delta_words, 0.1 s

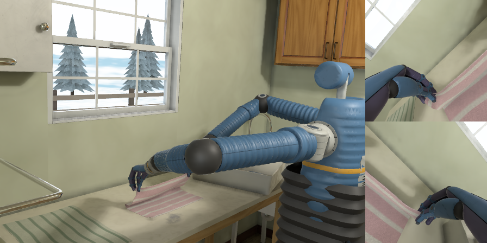R 58 591 1860, -9 99 9, -73 -13 67, 0, tips 15 32 144, 24 47 143, 6 47 143, -11 41 138. L -181 590 1601, -23 95 22, 70 32 -64, 0, tips 14 -34 144, 24 -43 143, 6 -47 143, -11 -42 137. Camera 703, 1 16 99, 100 -5 0

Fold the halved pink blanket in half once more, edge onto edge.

R right 18 down 18 near 15 tipaway 0t501514499i497491496m500495497 L right 17 down 18 near 15 tipaway 0t501486499i497509497m499506497r500499500
